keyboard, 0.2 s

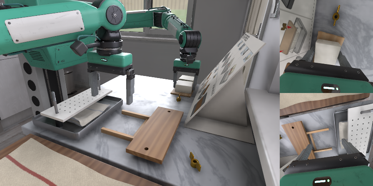R -78 200 447, -1 100 1, -91 -1 42, 105. L 209 282 745, 0 100 0, -94 0 35, 76. Base. Camera 1089, 0 39 92, 100 -1 0

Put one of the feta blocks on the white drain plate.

R> d45 r2 s28 L> x5
